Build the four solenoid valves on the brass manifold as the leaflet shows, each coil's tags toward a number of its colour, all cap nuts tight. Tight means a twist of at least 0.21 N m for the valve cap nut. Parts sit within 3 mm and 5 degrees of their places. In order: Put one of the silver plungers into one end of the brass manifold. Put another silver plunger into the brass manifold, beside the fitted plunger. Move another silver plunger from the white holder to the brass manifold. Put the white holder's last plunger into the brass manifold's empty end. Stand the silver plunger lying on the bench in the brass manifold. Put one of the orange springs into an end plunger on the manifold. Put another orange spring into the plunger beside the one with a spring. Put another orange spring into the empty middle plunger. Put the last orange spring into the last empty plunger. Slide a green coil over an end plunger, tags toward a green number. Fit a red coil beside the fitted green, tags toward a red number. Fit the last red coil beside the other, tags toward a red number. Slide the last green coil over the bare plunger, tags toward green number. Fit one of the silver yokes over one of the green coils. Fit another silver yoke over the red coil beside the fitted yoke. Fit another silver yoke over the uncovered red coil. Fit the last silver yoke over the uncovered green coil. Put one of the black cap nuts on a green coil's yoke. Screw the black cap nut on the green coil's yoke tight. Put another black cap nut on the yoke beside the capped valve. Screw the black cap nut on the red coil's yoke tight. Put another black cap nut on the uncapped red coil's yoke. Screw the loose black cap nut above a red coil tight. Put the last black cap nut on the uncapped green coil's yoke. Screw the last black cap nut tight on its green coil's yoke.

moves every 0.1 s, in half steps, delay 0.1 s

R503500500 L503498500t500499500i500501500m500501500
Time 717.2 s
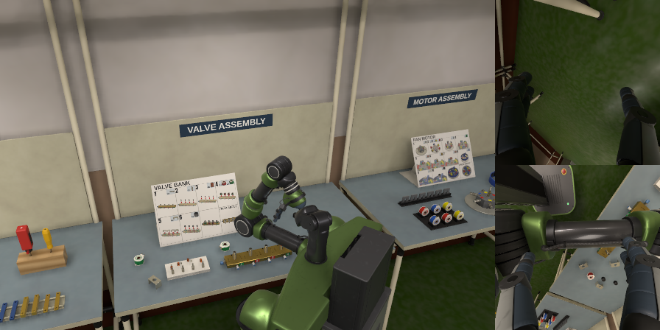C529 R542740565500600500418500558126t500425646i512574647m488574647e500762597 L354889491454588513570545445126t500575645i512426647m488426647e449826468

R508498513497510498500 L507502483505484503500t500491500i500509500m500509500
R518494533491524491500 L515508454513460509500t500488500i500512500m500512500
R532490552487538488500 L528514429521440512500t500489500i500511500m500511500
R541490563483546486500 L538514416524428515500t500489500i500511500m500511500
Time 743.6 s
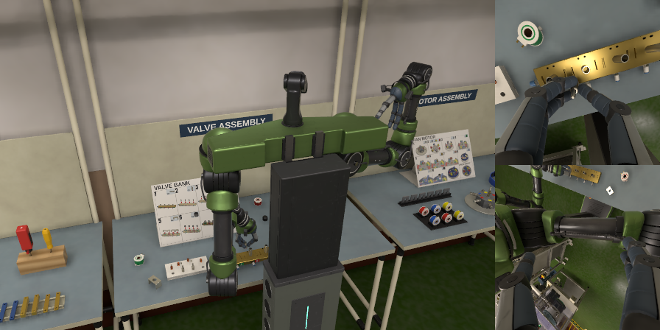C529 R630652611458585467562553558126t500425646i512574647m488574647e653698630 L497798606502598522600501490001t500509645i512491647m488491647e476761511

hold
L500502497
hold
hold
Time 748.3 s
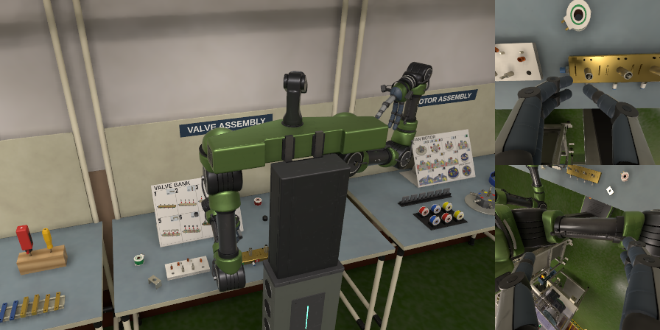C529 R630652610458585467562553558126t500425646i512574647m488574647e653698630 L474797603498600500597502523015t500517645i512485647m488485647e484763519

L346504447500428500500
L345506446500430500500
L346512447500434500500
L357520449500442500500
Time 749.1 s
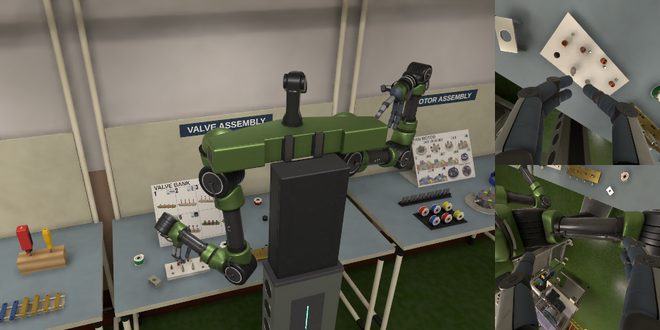C529 R630652611458585467562553558126t500425646i512574647m488574647e653698630 L427804587502600500556499583015t500517645i512485647m488485647e491765532

L497512498500498503500
L498504499
hold
hold
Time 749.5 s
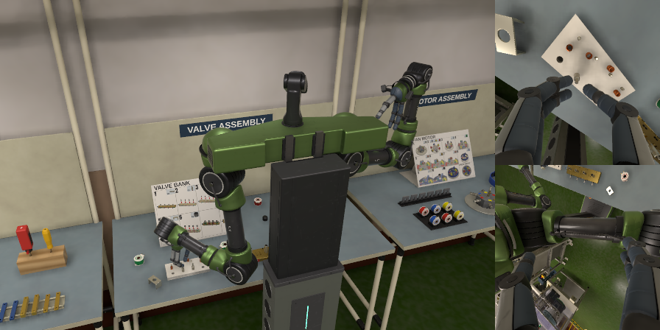C529 R630652611458585467562553558126t500425646i512574647m488574647e653698630 L426807587500600500553500585015t500517645i512485647m488485647e492764532

hold
L498518499
L499534502
L499544502
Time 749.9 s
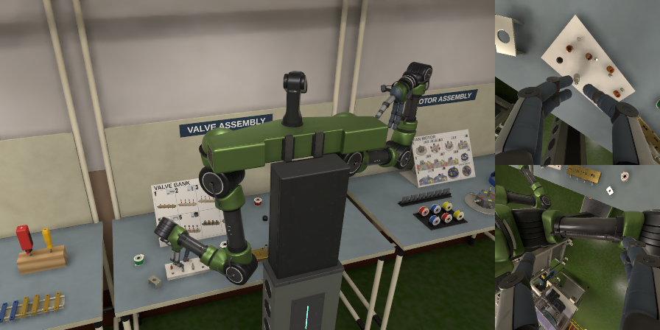C529 R630652611458585467562553558126t500425646i512574647m488574647e653698630 L426808587500600500553500585015t500517645i512485647m488485647e492764532

L499540502
L500532500
L498524499
L500514497
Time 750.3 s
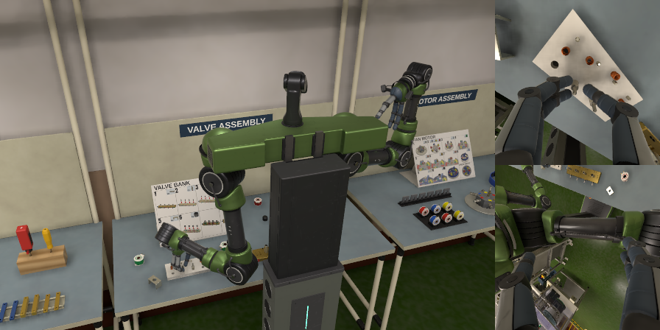C529 R630652611458585467562553558126t500425646i512574647m488574647e653698630 L426815588500600500553500585015t500517645i512485647m488485647e492764532

hold
hold
hold
Lt500497500i500504500m500504500
Lt500496500i500505500m500505500
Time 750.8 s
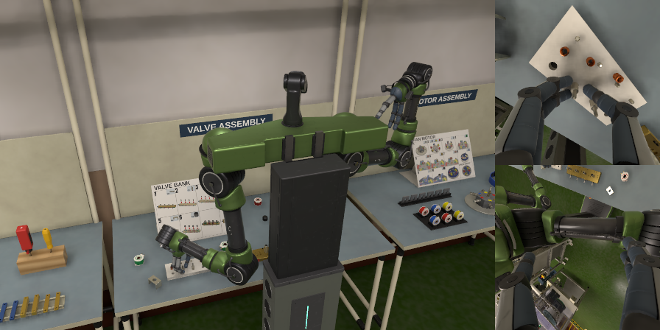C529 R630652611458585467562553558126t500425646i512574647m488574647e653698630 L426817588500600500553500585014t500516645i512485647m488485647e492764531

Lt500496500i500505500m500505500
Lt500496500i500505500m500505500
Lt500496500i500505500m500505500
Lt500496500i500505500m500505500
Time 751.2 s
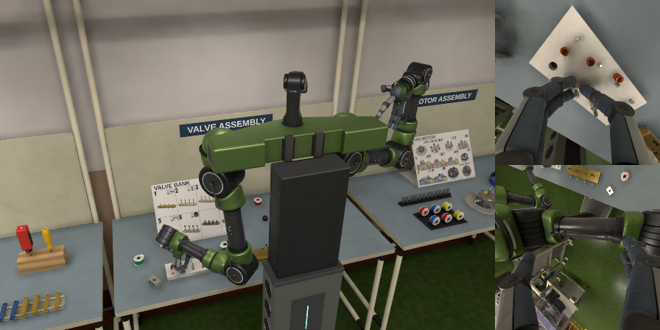C529 R630652611458585467562553558126t500425646i512574647m488574647e653698630 L426817588500600500553500585004t500512645i512491647m488491647e492764531

Lt500499500i500501500m500501500
Lt500499499i500501499m500501499
hold
Lt500497499i500503499m500503499
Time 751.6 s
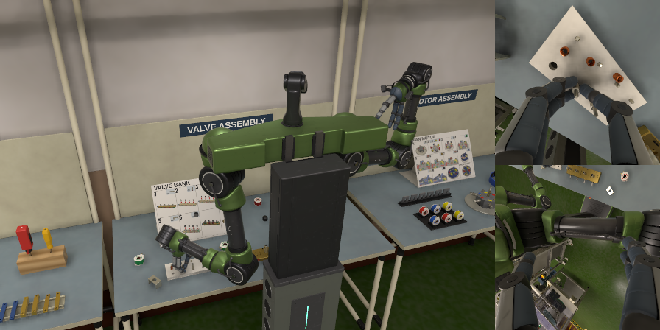C529 R630652611458585467562553558126t500425646i512574647m488574647e653698630 L426817588500600500553500585002t500511645i512492647m488491647e492764531

hold
hold
L500482497m500503499
L501460498
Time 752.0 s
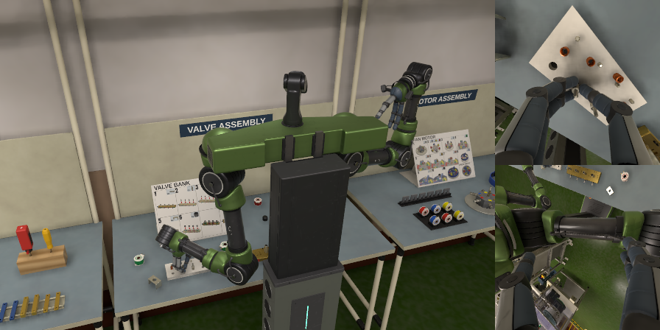C529 R630652611458585467562553558126t500425646i512574647m488574647e653698630 L426817588500600500553500585001t500510645i512493647m488492647e492764531

L510438500502502501500
L524424505502508504500
L554420514504520505500
L583424528504536505500
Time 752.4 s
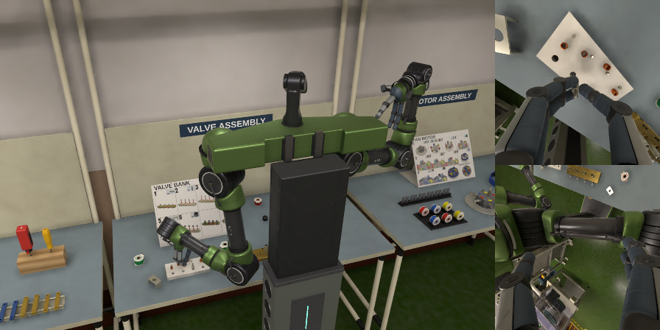C529 R630652611458585467562553558126t500425646i512574647m488574647e653698630 L429806589498600501555500583001t500510645i512493647m488492647e493764531

L610444539503552502500
L625464545502562501500
L632486545504566501500
L639498540508566499500
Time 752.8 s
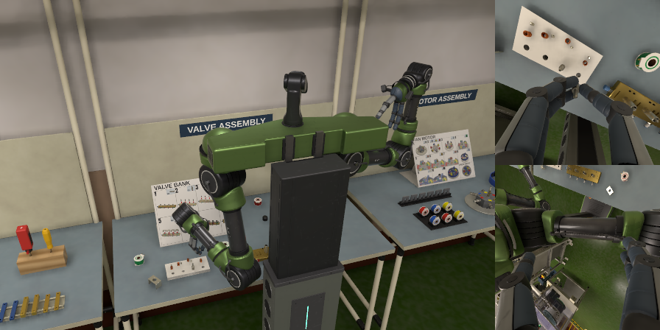C529 R630652611458585467562553558126t500425646i512574647m488574647e653698630 L451796597496600504581501558001t500510645i512493647m488492647e493763521

L642504532514566498500
L642504525518564496500
L642504525520562497500
L641504527517558497500
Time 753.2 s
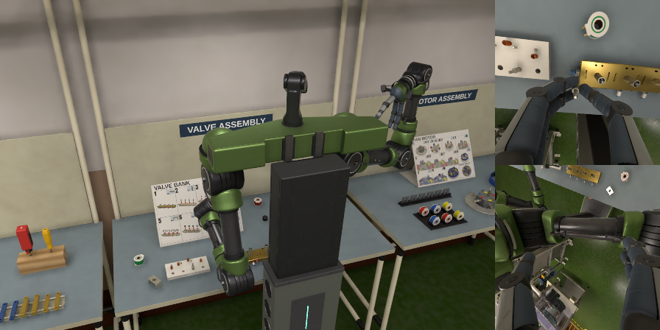C529 R630652611458585467562553558126t500425646i512574647m488574647e653698630 L476797603499599513597498522001t500510645i512493647m488492647e487761512

L639502528514552500500
L638500527513548502500
L635500528512544501500
L628502527510538500500
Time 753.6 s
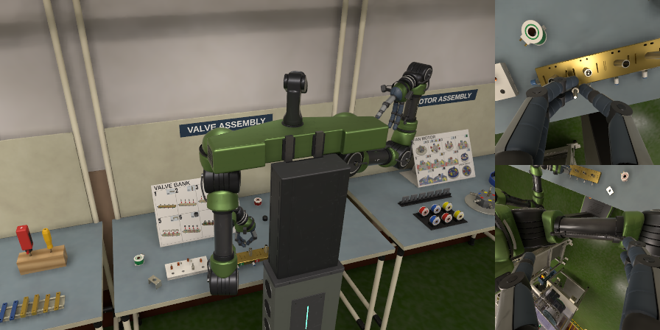C529 R630652611458585467562553558126t500425646i512574647m488574647e653698630 L501797608502598521600499492001t500510645i512493647m488492647e475762514

L604512523507530500500
L574522516506522499500
L540522509504514498500
L518516503
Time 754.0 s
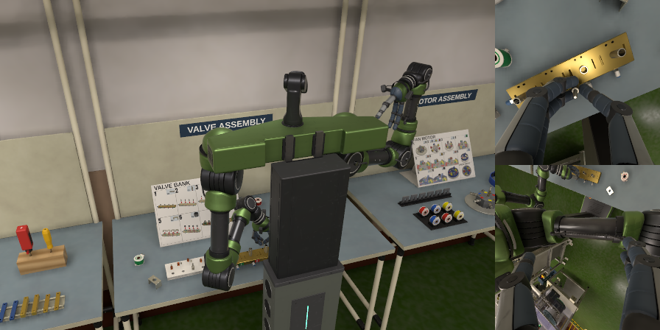C529 R630652611458585467562553558126t500425646i512574647m488574647e653698630 L516800612505597523597501477001t500510645i512493647m488492647e472764522

hold
L501502498
hold
hold
L510504514504502498500
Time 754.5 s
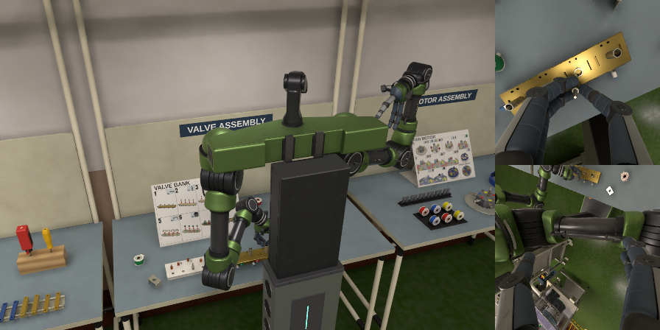C529 R630652611458585467562553558126t500425646i512574647m488574647e653698630 L517801612506597524597500476001t500510645i512493647m488492647e472764522

L516510526507502497500
L515512523507502497500
L507510510
L502506501
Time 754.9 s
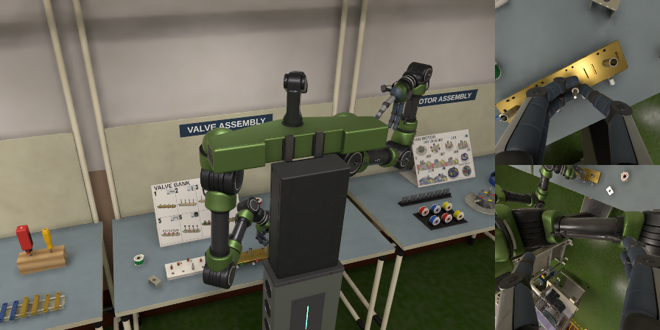C529 R630652611458585467562553558126t500425646i512574647m488574647e653698630 L519802616507596526597500475001t500510645i512493647m488492647e472765524

L498506499
L498504499
L500504500
L500504500
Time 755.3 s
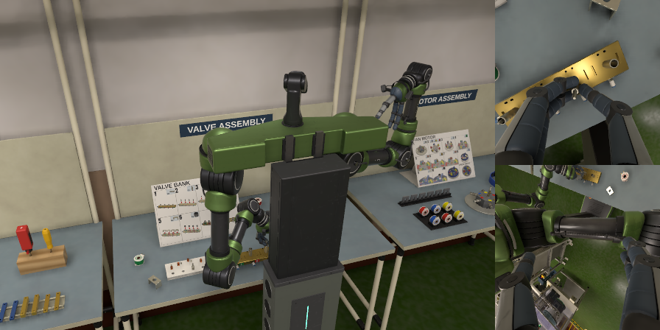C529 R630652611458585467562553558126t500425646i512574647m488574647e653698630 L519803616507596527597500475000t500510645i512493647m488492647e472764524

L500504497
L499504494
hold
L500502497492500501500
